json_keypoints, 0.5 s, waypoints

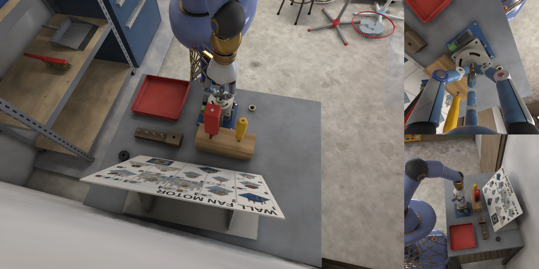R 425 157 140, 2 -2 -100, -44 90 -3, 12, tips 0 -13 147, 12 7 147, -12 7 147. Base. Camera 830 219 688, -41 -14 -90, -23 97 -5
{"arm": {"points": [422.7, 159.5, 260.4, 431.6, 142.5, 140.9, 417.7, 170.8, 140.0], "thumb": [0.0, -13.5, 146.8], "index": [12.2, 6.7, 147.0], "middle": [-12.1, 7.2, 146.5]}, "base": [0.0, 0.0, 0.000]}

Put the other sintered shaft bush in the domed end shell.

{"arm": {"points": [422.1, 159.5, 246.4, 428.9, 147.8, 126.8, 420.1, 165.8, 126.2], "thumb": [0.0, -10.1, 145.1], "index": [7.7, 4.4, 144.9], "middle": [-7.7, 4.8, 144.5]}}
